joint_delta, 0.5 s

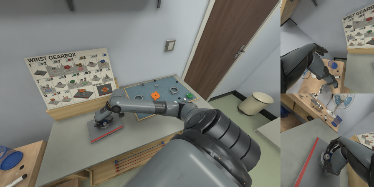R joints 21 45 -38 120 61 -62 -19, 479 -60 43, 3 6 -100, 31 95 7, 13, tips 17 25 108, 25 64 109, 6 45 64, -14 43 56. L joints 89 87 -48 111 -96 103 -115, 480 218 432, 0 0 -100, -92 -40 0, 96, tips 17 13 122, 29 -106 123, 6 -107 125, -18 -107 121. Torso joints 724. Base. Head -38 45. Camera 114 -51 601, 55 -44 -71, -62 -78 0

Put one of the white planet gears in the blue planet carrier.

R514510518525517475522499t500501500i500502500m500499510r500497508 L500501500500500500500500 B500500500
